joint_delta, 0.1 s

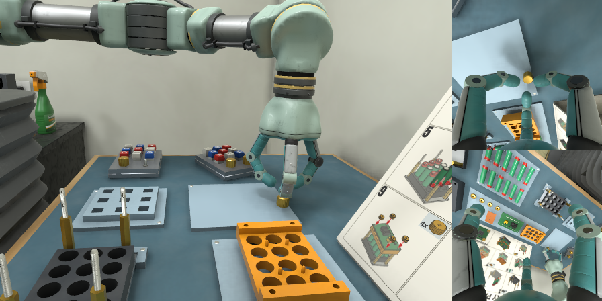R joints 121 53 -89 106 -119 140 93, 419 -294 1076, 0 0 -100, 0 100 0, 142, tips 0 -82 147, 71 41 147, -71 41 147. L joints 89 -2 -92 45 -123 107 28, 619 -9 833, -1 0 -100, 96 27 -1, 26, tips 0 21 133, 18 -10 133, -18 -10 133. Torso joints 264. Camera 456 -429 1025, 15 95 -28, 99 -15 4

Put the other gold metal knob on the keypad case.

L489493499486497485501501t500500500i500500500m500500500
